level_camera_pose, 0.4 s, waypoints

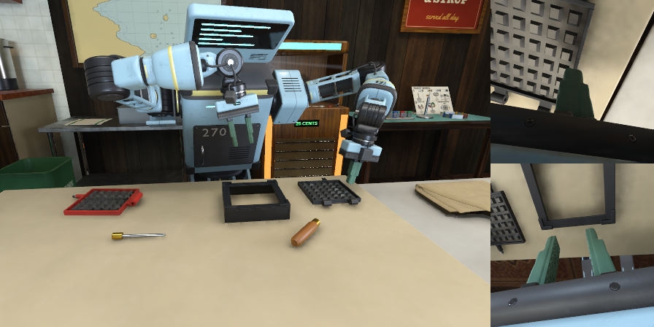R -6 185 757, 18 98 3, -97 18 -16, 34. L 339 328 818, -17 98 -2, 98 18 12, 0. Base. Camera 373, 0 32 95, 100 0 0
R499546439518598503403518484034 L585582455483598498598518512000 B500500500

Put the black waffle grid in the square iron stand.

R517558443525597504404525486011 L587582455476597497596524512000
